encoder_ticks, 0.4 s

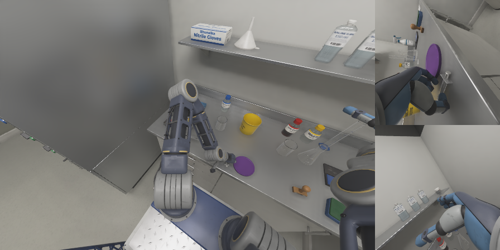R joints 12 -45 -3 146 16 -13 65, 501 -203 564, 94 32 -6, 33 -94 12, 81, tips 13 -10 103, 18 89 104, 3 90 105, -11 90 102. L joints 32 65 44 146 4 -51 -100, 551 11 10, 41 16 -90, -36 93 0, 15, tips 14 -20 90, 14 -59 92, 5 -36 62, -9 -34 56. Torso joints 656. Camera 128 41 743, 56 34 -76, 52 -85 0
2187,1535,2017,3711,2231,1899,2782,81,13,-10,103,18,89,104,3,90,105,-11,90,102,2410,2786,2550,3706,2091,1473,911,15,14,-20,90,14,-59,92,5,-36,62,-9,-34,56,656

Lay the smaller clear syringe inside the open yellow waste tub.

2187,1535,2017,3711,2231,1899,2782,81,13,-10,103,18,89,104,3,90,105,-11,90,102,2405,2807,2536,3699,2077,1461,908,15,14,-20,90,14,-58,91,5,-36,62,-9,-34,56,656
